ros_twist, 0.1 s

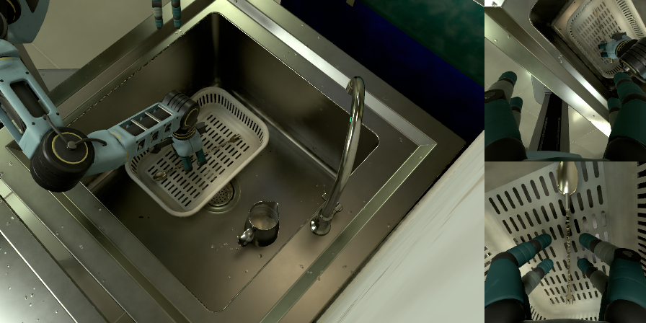R 423 -276 40, 2 -5 -100, -46 89 -5, 32, tips 19 -24 131, 19 24 131, -19 24 131, -19 -24 131. L 404 -80 402, 0 0 -100, 0 -100 0, 112, tips 19 66 131, 19 -66 131, -19 -66 131, -19 66 131. Camera 516 -862 1263, 3 42 -91, 100 -3 2

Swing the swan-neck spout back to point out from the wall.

right_twist: {linear: {x: 0.003, y: 0.000, z: 0.087}, angular: {x: 0.00, y: 0.00, z: 0.00}}
right_gripper: {position: 0.032}
right_thumb: {thumb_x: 0.000, thumb_y: 0.000, thumb_z: 0.000}
right_index: {index_x: 0.000, index_y: 0.000, index_z: 0.000}
right_middle: {middle_x: 0.000, middle_y: 0.000, middle_z: 0.000}
right_ring: {ring_x: 0.000, ring_y: 0.000, ring_z: 0.000}
left_twist: {linear: {x: 0.000, y: 0.000, z: 0.000}, angular: {x: 0.00, y: 0.00, z: 0.00}}
left_gripper: {position: 0.112}
left_thumb: {thumb_x: 0.000, thumb_y: 0.000, thumb_z: 0.000}
left_index: {index_x: 0.000, index_y: 0.000, index_z: 0.000}
left_middle: {middle_x: 0.000, middle_y: 0.000, middle_z: 0.000}
left_ring: {ring_x: 0.000, ring_y: 0.000, ring_z: 0.000}
